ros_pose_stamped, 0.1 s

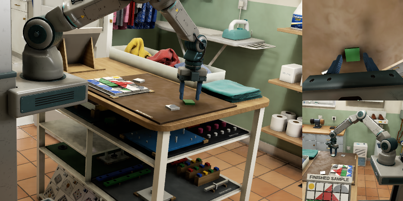R 548 -314 39, 0 0 -100, 79 -61 0, 57. Base. Camera -800 -1265 523, 72 62 -30, 67 -74 8
pose: {position: {x: 0.5485, y: -0.3135, z: 0.0387}, orientation: {x: -0.898, y: -0.440, z: 0.001, w: 0.000}}
gripper: {position: 0.0570}
base: {forward: 0.0000, left: 0.0000, turn_left: 0.000}

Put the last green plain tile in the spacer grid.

pose: {position: {x: 0.5487, y: -0.3131, z: 0.0355}, orientation: {x: -0.898, y: -0.440, z: 0.001, w: 0.000}}
